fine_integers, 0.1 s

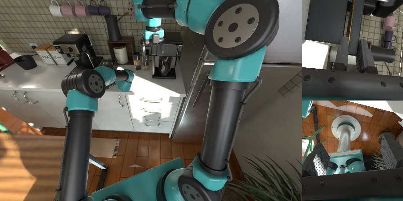R 606 -234 322, 0 0 -100, 0 -100 0, 94. L 837 32 81, 90 43 0, 0 1 100, 17. Camera 44 -26 589, 63 -22 -75, -33 -94 0
60577,-23396,32173,-31416,0,1,9400,83732,3242,8118,9586,15309,15195,1680

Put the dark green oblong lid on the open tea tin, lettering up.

60581,-23397,32174,-31416,0,1,9400,83742,3234,7496,9579,15293,15204,0
